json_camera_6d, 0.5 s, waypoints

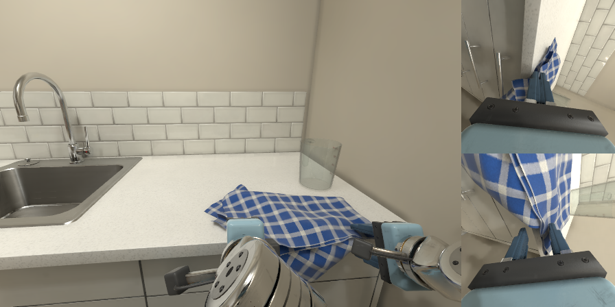R 280 186 423, -2 22 98, -1 -98 22, 44. L 15 160 374, -5 18 98, -3 -98 18, 2. Camera 1201, 0 -96 -29
{"right": {"position": [0.280, 0.186, 0.423], "rotation": [-1.000, 0.008, -0.021, -0.013, -0.975, 0.221], "gripper": 0.044}, "left": {"position": [0.015, 0.160, 0.374], "rotation": [-0.999, 0.016, -0.052, -0.026, -0.983, 0.183], "gripper": 0.002}}

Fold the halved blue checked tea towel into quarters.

{"right": {"position": [0.280, 0.187, 0.424], "rotation": [-1.000, 0.009, -0.021, -0.014, -0.975, 0.223], "gripper": 0.044}, "left": {"position": [0.019, 0.154, 0.373], "rotation": [-0.999, 0.017, -0.051, -0.026, -0.983, 0.184], "gripper": 0.000}}
